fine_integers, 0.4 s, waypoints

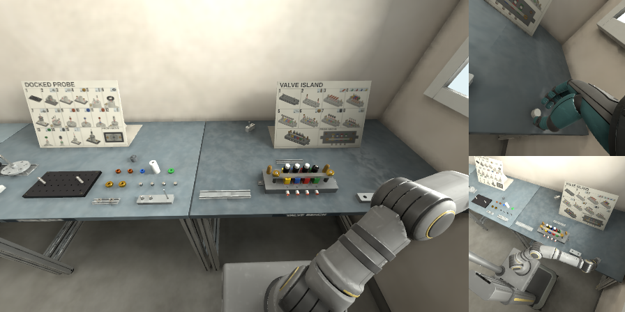R 329 -509 31, 1 1 -100, 86 -51 0, 27, tips 12 20 105, 18 59 105, 4 59 106. Base. Camera 21 155 550, 72 -2 -69, -3 -100 0
32885,-50926,3136,-27270,-15558,-139,2677,1243,1954,10452,1795,5862,10514,356,5920,10552,0,0,0

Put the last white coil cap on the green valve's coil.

32836,-51014,1353,-27277,-15551,-130,2648,1257,1937,10452,1791,5835,10592,359,5925,10549,-15,2,0
